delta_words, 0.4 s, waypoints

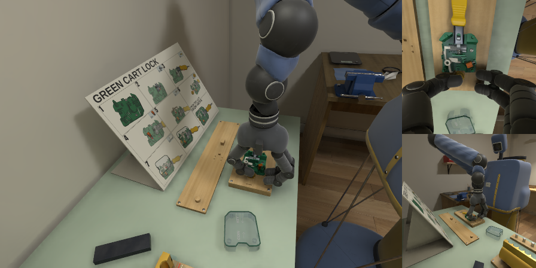R 117 449 377, 3 100 -1, 94 -3 -35, 24, tips 0 -24 159, 15 22 160, -15 22 160. Camera 475, -5 62 79, 100 8 0

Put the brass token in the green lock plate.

R left 2 up 18 near 5 tipaway 0 open 1t500499500i500500500m500500500
